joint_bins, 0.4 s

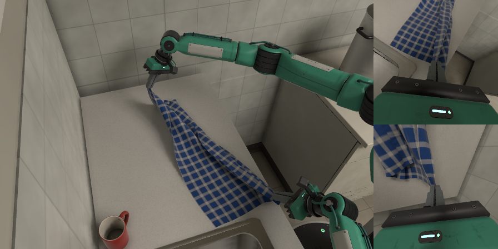R joints 74 64 -59 43 86 -71 -137, 684 -772 147, 46 2 -89, 83 35 44, 2. L joints 74 12 -96 123 34 -60 57, 403 -176 93, 32 -66 -68, -90 -43 -1, 3. Torso joints 694. Camera 835 175 973, -21 -63 -75, -95 31 1

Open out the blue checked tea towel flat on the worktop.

128 128 128 128 128 128 128 11 113 125 113 127 107 134 128 57 128
